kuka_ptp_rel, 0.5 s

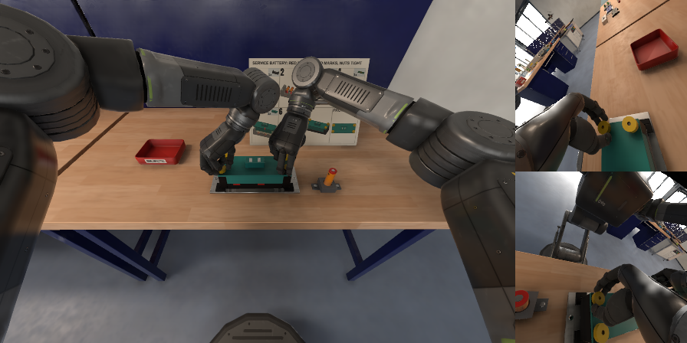R joints 108 19 -90 62 132 -105 -101, 510 -85 83, 1 0 -100, -87 49 -1, 20, tips 15 28 124, 25 63 126, 6 63 126, -10 42 56, -22 42 51. L joints 129 4 -123 74 120 -110 167, 507 102 83, 0 0 -100, 38 -92 0, 20, tips 15 -27 125, 24 -63 126, 6 -62 125, -10 -43 56, -22 -42 51. Torso joints 180. Base. Head 0 36. Camera 166 0 413, 70 0 -71, 0 -100 0

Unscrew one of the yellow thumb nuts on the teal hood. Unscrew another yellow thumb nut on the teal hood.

R: PTP_REL {A1 2.22, A2 14.89, A3 -1.93, A4 20.31, A5 -2.01, A6 29.05, A7 38.92}
R: GRIP(36.3)
R: SET_thumb({thumb_x -0.1, thumb_y -7.0, thumb_z 0.1})
R: SET_index({index_x -0.6, index_y 10.0, index_z -0.8})
R: SET_middle({middle_x -0.1, middle_y 9.8, middle_z -0.7})
R: SET_ring({ring_x 0.3, ring_y -1.6, ring_z 6.4})
R: SET_little({little_x 0.1, little_y -2.5, little_z 3.8})
L: PTP_REL {A1 5.30, A2 6.84, A3 2.82, A4 21.11, A5 -19.81, A6 12.51, A7 -26.75}
L: GRIP(36.9)
L: SET_thumb({thumb_x -0.1, thumb_y 8.1, thumb_z 0.4})
L: SET_index({index_x 0.1, index_y -8.3, index_z 0.1})
L: SET_middle({middle_x 0.0, middle_y -8.5, middle_z 0.2})
L: SET_ring({ring_x 0.3, ring_y 2.0, ring_z 4.4})
L: SET_little({little_x 0.1, little_y 2.1, little_z 4.2})
